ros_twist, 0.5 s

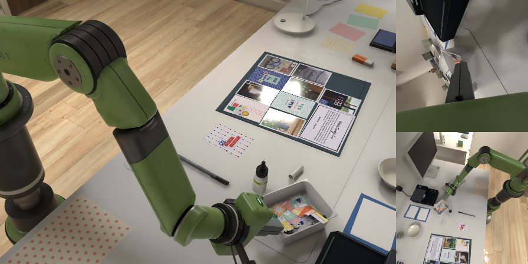R 547 182 46, 42 69 -59, -31 -50 -81, 0. Camera 649 -240 683, -41 60 -69, 83 56 0

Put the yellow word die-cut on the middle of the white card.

twist: {linear: {x: -0.015, y: -0.007, z: 0.071}, angular: {x: 0.00, y: 0.00, z: 0.00}}
gripper: {position: 0.000}
